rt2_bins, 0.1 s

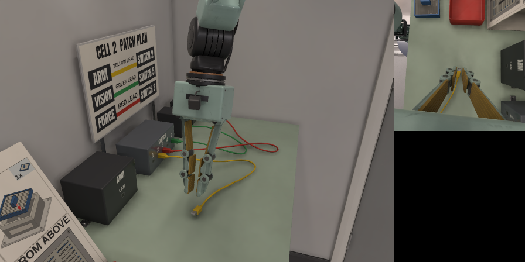R 559 -376 94, 1 27 -96, 99 -11 -2, 18. Base. Camera 367 200 525, 28 -86 -43, -95 -31 0

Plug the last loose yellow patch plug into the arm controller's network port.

0 128 123 121 137 130 125 228 128 128 128
